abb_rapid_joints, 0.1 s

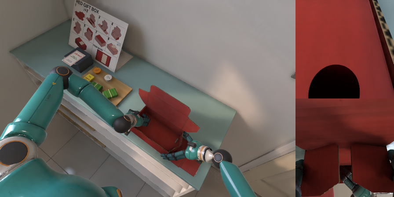R joints 74 65 -65 98 122 -44 -153, 498 -78 849, 1 78 -62, -100 1 0, 126, tips 0 -74 145, 12 77 145, -12 81 143. L joints 93 56 -88 124 32 -82 13, 526 135 838, 67 6 -74, -6 100 2, 4, tips 0 13 129, 12 -8 129, -12 -9 130. Torso joints 430. Base. Camera 158 -110 1645, 49 29 -82, 59 -80 7
T_ROB_R: MoveAbsJ [73.7,64.8,-64.9,98.3,122.5,-44.0,-153.1], vmax, fine, tool0;
T_ROB_R: g_MoveTo 126.1;
T_ROB_R: Set_thumb [0.0,-74.4,145.4];
T_ROB_R: Set_index [11.5,77.5,145.0];
T_ROB_R: Set_middle [-11.5,80.9,142.5];
T_ROB_L: MoveAbsJ [92.5,56.1,-88.3,123.7,31.7,-81.7,13.0], vmax, fine, tool0;
T_ROB_L: g_MoveTo 4.2;
T_ROB_L: Set_thumb [0.0,12.7,129.1];
T_ROB_L: Set_index [11.5,-8.2,128.6];
T_ROB_L: Set_middle [-11.5,-9.0,129.8];
Set_torso [430.4];
Set_base [0.0,0.0,0.0];

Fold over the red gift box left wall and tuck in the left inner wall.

T_ROB_R: MoveAbsJ [72.9,64.9,-64.2,97.9,123.4,-44.4,-154.3], vmax, fine, tool0;
T_ROB_R: Set_thumb [0.0,-76.4,144.4];
T_ROB_R: Set_index [11.5,79.7,143.0];
T_ROB_R: Set_middle [-11.5,83.1,140.5];
T_ROB_L: MoveAbsJ [92.5,56.0,-88.3,123.8,31.5,-81.8,13.2], vmax, fine, tool0;
T_ROB_L: g_MoveTo 0.0;
T_ROB_L: Set_thumb [0.0,-3.8,117.1];
T_ROB_L: Set_index [11.5,1.7,122.5];
T_ROB_L: Set_middle [-11.5,3.8,121.9];
Set_base [0.2,-0.1,0.0];
